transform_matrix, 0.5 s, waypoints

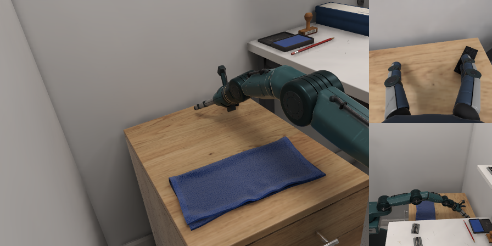R 844 36 27, 83 0 -55, -4 -100 -6, 106, tips 0 -64 122, 10 63 123, -10 64 123. Camera -17 433 524, 82 -27 -50, -39 -91 -15
matrix: 0.553 -0.042 0.832 0.844 -0.077 -0.997 0.000 0.036 0.830 -0.064 -0.554 0.027; gripper: 0.106; thumb: 0.000 -0.064 0.122; index: 0.010 0.063 0.123; middle: -0.010 0.064 0.123

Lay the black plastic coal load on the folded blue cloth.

matrix: 0.577 -0.049 0.815 0.805 -0.092 -0.996 0.005 0.039 0.812 -0.078 -0.579 0.020; middle: -0.010 0.060 0.124
